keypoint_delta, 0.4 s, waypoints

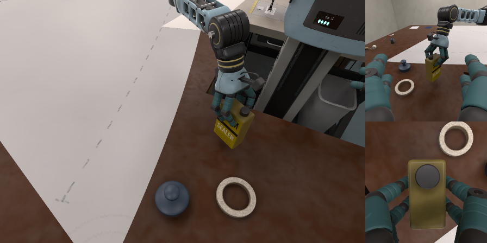R 158 451 365, 23 92 -31, -80 0 -60, 38, tips 19 -26 130, 19 28 131, -19 28 131, -19 -26 131. L 391 302 290, -98 13 15, 16 5 99, 112, tips 19 66 131, 19 -66 131, -19 -66 131, -19 66 131. Camera 1363, 3 80 60, 100 -4 0

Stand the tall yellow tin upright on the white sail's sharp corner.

R395480583459500457467501511t500528488i500460479m500459479r500540479 L500500500500500501500500501
